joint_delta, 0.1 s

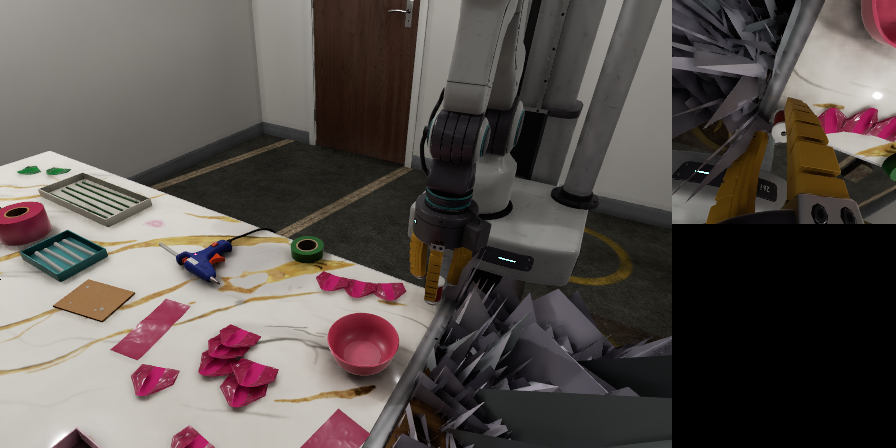R joints -4 21 142 16 -37, 322 18 32, 0 0 -100, 65 -76 0, 44. Torso joints 421. Camera 846 155 466, -72 -44 -53, -52 85 0

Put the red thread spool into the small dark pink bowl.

R498504502494501499
